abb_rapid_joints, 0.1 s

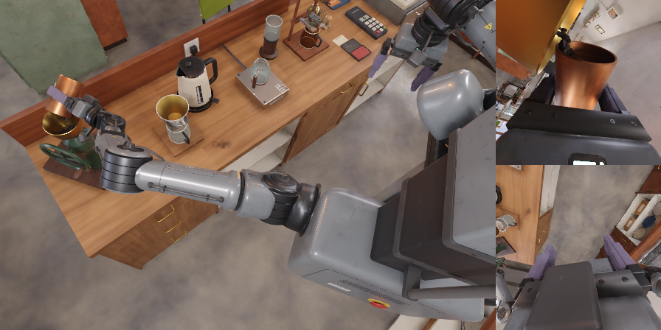R joints 146 -7 -126 61 83 113 -47, 384 77 681, 0 0 -100, 0 -100 0, 94. L joints 51 111 -107 77 28 -49 60, 179 996 390, 21 98 5, -46 5 89, 74. Torso joints 566. Base. Camera -209 278 1206, 42 8 -90, 34 -94 8
T_ROB_R: MoveAbsJ [146.3,-6.7,-126.1,60.7,82.6,113.2,-47.5], vmax, fine, tool0;
T_ROB_R: g_MoveTo 94.0;
T_ROB_L: MoveAbsJ [51.1,110.8,-106.9,77.2,27.7,-49.1,59.7], vmax, fine, tool0;
T_ROB_L: g_MoveTo 74.2;
Set_torso [566.4];
Set_base [0.0,0.0,0.0];

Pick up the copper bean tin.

T_ROB_L: MoveAbsJ [51.5,110.9,-107.3,77.1,28.1,-49.2,60.7], vmax, fine, tool0;
T_ROB_L: g_MoveTo 68.3;
Set_base [0.0,0.2,0.0];
